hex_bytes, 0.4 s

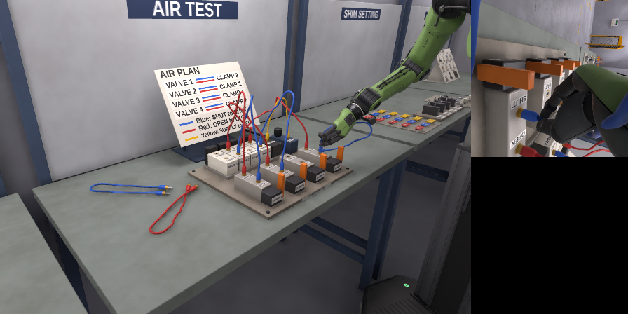R 315 403 1094, -71 63 31, -32 10 -94, 0, tips 20 41 124, 22 58 125, 5 32 90, -10 43 110. Base. Camera 1361, 0 39 92, 100 0 0

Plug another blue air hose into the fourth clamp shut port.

8038017FB800800800FD67836448B380B90F8518008008007F78D087B800800800
